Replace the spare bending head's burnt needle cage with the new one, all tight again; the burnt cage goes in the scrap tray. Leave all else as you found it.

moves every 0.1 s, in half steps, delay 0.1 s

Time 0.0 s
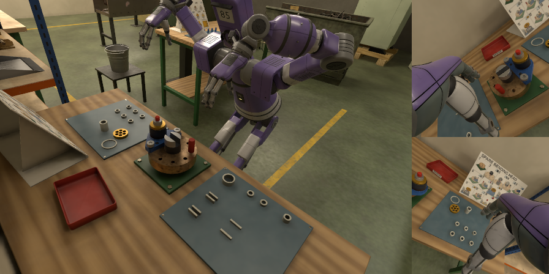C537 R455576499500600500427500432096t515488623i521606624m504606625r487607622e464549588 L515588418500600500573500568096t515512623i521394624m504394625r487393622e607554441

hold
B501502503
B502506511
B504513522
B507520534
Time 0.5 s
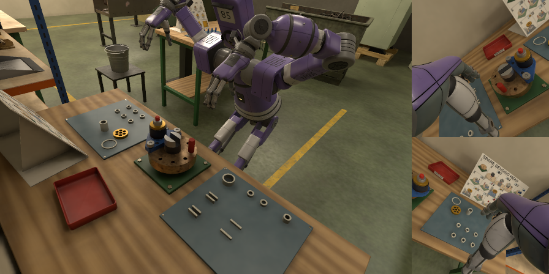C537 R456576496500600500428500431096t515488623i521606624m504606625r487607622e464549586 L518588416500600500572500570096t515512623i521394624m504394625r487393622e609554440

B509526544
B509530551
B510534557
B511536561
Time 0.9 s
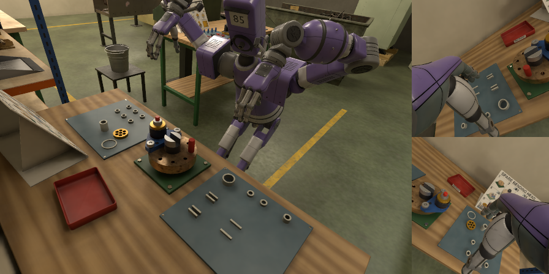C537 R469576471500600500438500422096t515488623i521606624m504606625r487607622e464549564 L541588400500600500562500578096t515512623i521394624m504394625r487393622e626554437

B511536562
B511535560
B510534557
B509531553
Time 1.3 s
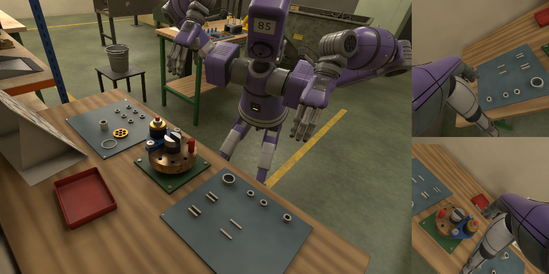C537 R491576441500600500453500412096t515488623i521606624m504606625r487607622e470549532 L575588384500600500547500588096t515512623i521394624m504394625r487393622e651554436

B508526545
B507521536
B505515525
B503508514
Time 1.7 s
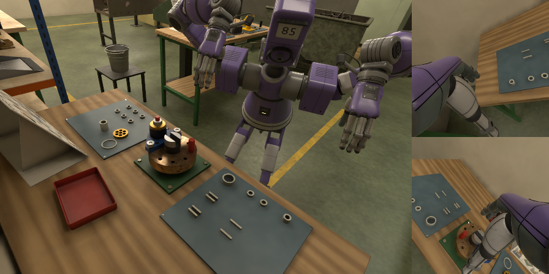C537 R510576423500600500464500407096t515488623i521606624m504606625r487607622e478549508 L600588376499600500536500593096t515512623i521394624m504394625r487393622e671554438

hold
hold
hold
hold
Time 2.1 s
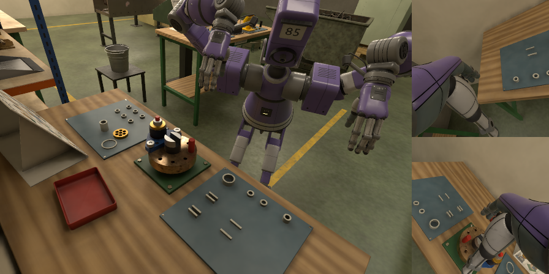C537 R512576421500600500466500406096t515488623i521606624m504606625r487607622e480549504 L602588376500600500534500594096t515512623i521394624m504394625r487393622e674554439

hold
hold
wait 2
Rr500499500
Ri501500500m501500500r500482501
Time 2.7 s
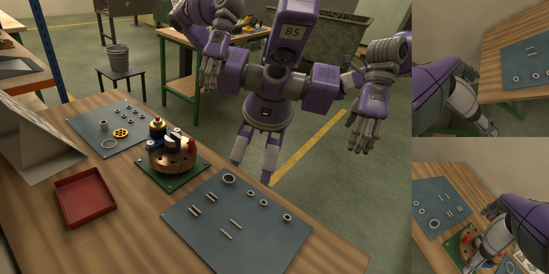C537 R512576421500600500466500406096t515488623i521606624m504606625r487607622e479549504 L603588376500600500534500594096t515512623i521394624m504394625r487393622e674554439

Ri502500500r501452490
Ri502500500m502500500r502438461
Rr502457449
Rr502483462
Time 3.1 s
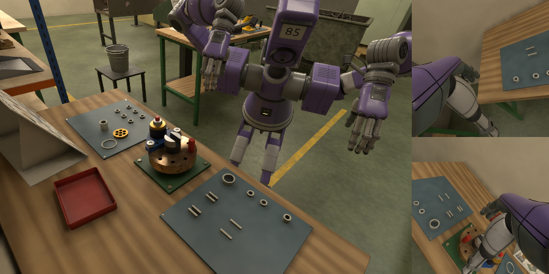C537 R512576421500600500466500406096t515488623i523605624m506606625r489547597e479549504 L603588376500600500534500594096t515512623i521394624m504394625r487393622e674554439

Rr501498481
Rr500500492
hold
R502500500500500498500r500500498
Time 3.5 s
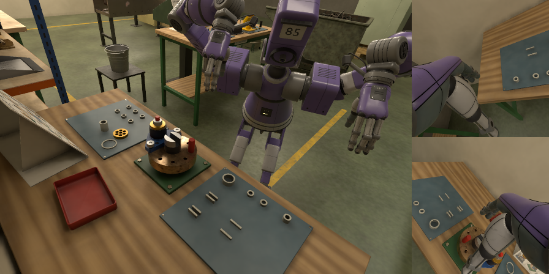C537 R512576421500600500466500406096t515488623i523606624m506606625r490540567e479549504 L603588376500600500534500594096t515512623i521394624m504394625r487393622e674554439

R506502499499502494500
R515504496498504488500
R521504493497506479500
R529504492498510471500e500500502
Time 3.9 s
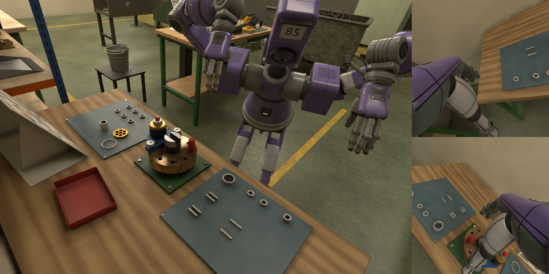C537 R515576421506600499464501407096t515488623i523606624m506606625r490540566e479549504 L603588376500600500534500594096t515512623i521394624m504394625r487393622e674554439

R538502491497514461500e501498504
R546500490496516453500e499500504
R550496487497520445500e496504501
R554490485500524437500e496504501
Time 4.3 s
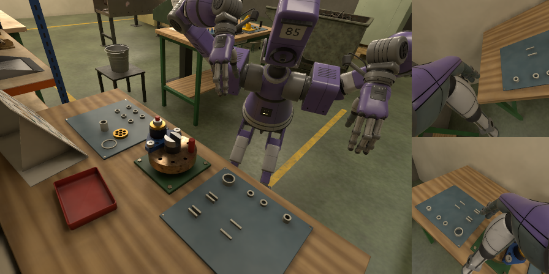C537 R524576418535593495456511411096t515488623i523606624m506606625r490540566e479549505 L603588376500600500534500594096t515512623i521394624m504394625r487393622e674553439

R555484483503528432500e496504501
R555474481506534424500e495504503
R553464479512538415500e495506503
R546454474515542407500e495506503
